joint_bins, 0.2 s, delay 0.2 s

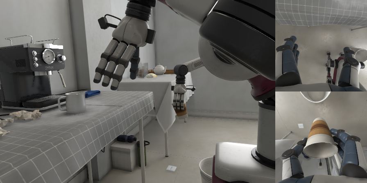R joints 136 91 60 129 -104 -71 -50, 483 -406 644, 4 4 -100, 0 100 4, 65, tips 0 -44 145, 23 32 146, 0 39 146, -23 35 147. L joints 169 95 85 141 102 102 -43, 479 380 910, 34 0 -94, 0 -100 0, 126, tips 0 76 145, 23 -74 147, 0 -74 147, -23 -74 147. Torso joints 14. Camera 245 823 948, 39 -91 -16, -92 -39 -5

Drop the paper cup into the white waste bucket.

113 125 112 119 118 154 128 102 128 128 128 128 128 128 128 128 128 128 128 128 128 128 128 128 128 128 128 255 128 128 128 128 128 128 128 128 128 128 128 128 128
